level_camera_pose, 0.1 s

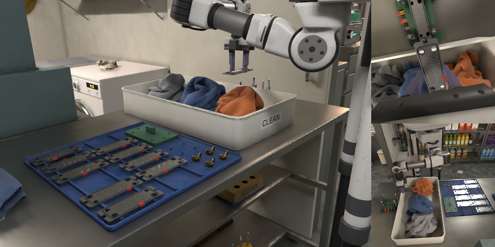R 202 218 1256, 0 100 -1, 72 -1 -69, 49. Base. Camera 403, -1 33 94, 100 3 0
R550554564500600499572499431049 B500500500

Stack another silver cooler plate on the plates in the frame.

R560559576500600499572500431038
